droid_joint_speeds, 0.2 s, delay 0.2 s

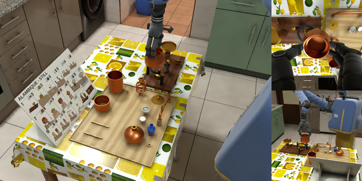R joints 128 28 -124 107 -66 27 54, 747 -137 242, 0 1 -100, -35 94 1, 76, tips 0 -51 177, 15 48 178, -15 47 178. Torso joints 580. Base. Camera -27 792 1046, 52 -53 -67, -71 -71 0

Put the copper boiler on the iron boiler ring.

[-0.01, 0.10, -0.09, -0.01, 0.01, -0.05, -0.13, 0.60, 0.000, 0.000, 0.000, 0.000, 0.000, 0.000, 0.000, 0.000, 0.000, 0.003, 0.000, 0.000, 0.00]
